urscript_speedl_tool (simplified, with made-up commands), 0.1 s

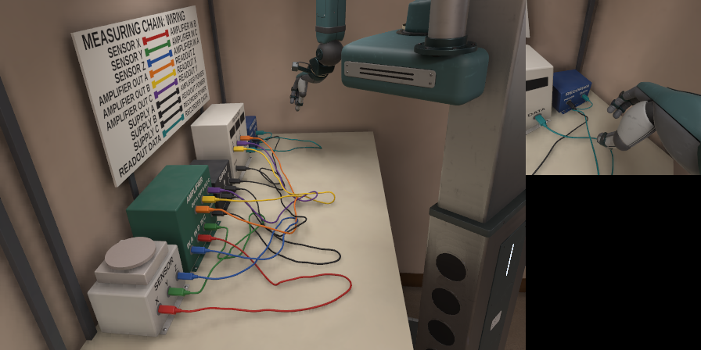R 77 375 1283, -33 94 8, -10 -12 99, 40, tips 15 20 124, 24 74 125, 6 74 125. Base. Camera 567, -4 44 90, 100 9 0

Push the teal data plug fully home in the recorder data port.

speedl(in_tool([-0.014, -0.035, -0.013, -0.01, -0.04, -0.01]), a=5)
rq_move(149)
set_thumb([0.000, 0.000, 0.000])
set_index([0.000, 0.000, 0.000])
set_middle([0.000, 0.000, 0.000])
set_base([0.000, 0.000, 0.00])
